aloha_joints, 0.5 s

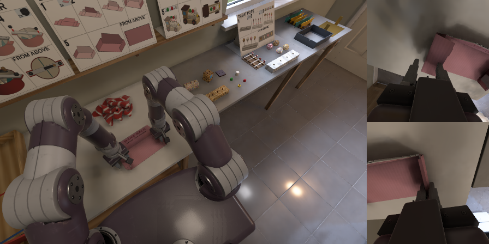R joints -6 50 34 84 0 11 -3, 429 -149 29, 0 0 -100, 16 -99 0, 10. L joints -18 47 23 102 -2 8 39, 391 81 70, 0 1 -100, 32 -95 -1, 46. Torso joints 805. Base. Camera 1 -36 867, 46 -27 -84, -51 -86 0
[-0.319, 0.821, 0.406, 1.784, -0.040, 0.132, 0.688, 0.49, -0.108, 0.872, 0.598, 1.475, 0.007, 0.197, -0.056, 0.11, 0.805, 0.000, 0.000, 0.000]

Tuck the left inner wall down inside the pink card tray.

[-0.342, 0.873, 0.408, 1.737, -0.016, 0.123, 0.687, 0.49, -0.108, 0.886, 0.598, 1.464, 0.007, 0.196, -0.057, 0.07, 0.804, 0.000, 0.000, 0.000]
